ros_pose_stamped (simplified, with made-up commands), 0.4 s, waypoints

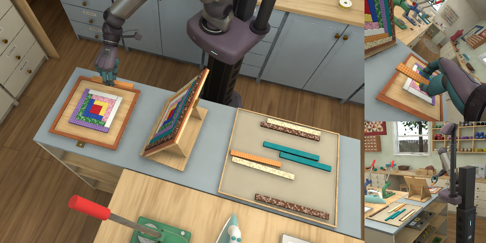R 552 -111 1014, 20 11 -97, 85 47 23, 17, tips 14 31 124, 23 63 125, 7 63 125, -10 42 56, -22 42 51. Base. Camera 819 525 1894, -33 -31 -89, -70 72 1
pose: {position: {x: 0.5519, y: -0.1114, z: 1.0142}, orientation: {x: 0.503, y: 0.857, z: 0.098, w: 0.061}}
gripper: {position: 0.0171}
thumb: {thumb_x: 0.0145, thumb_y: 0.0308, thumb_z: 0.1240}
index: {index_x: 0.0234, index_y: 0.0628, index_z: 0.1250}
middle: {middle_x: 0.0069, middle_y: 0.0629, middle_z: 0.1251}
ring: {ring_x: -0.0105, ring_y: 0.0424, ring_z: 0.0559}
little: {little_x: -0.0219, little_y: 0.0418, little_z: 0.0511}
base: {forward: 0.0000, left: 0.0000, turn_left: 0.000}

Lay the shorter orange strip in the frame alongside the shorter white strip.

pose: {position: {x: 0.5687, y: -0.1737, z: 0.9373}, orientation: {x: 0.505, y: 0.850, z: 0.121, w: 0.085}}
gripper: {position: 0.0025}
thumb: {thumb_x: 0.0165, thumb_y: 0.0408, thumb_z: 0.1220}
index: {index_x: 0.0226, index_y: 0.0574, index_z: 0.1234}
middle: {middle_x: 0.0065, middle_y: 0.0572, middle_z: 0.1231}
ring: {ring_x: -0.0107, ring_y: 0.0426, ring_z: 0.0555}
little: {little_x: -0.0211, little_y: 0.0409, little_z: 0.0519}
base: {forward: -0.0001, left: 0.0002, turn_left: 0.000}
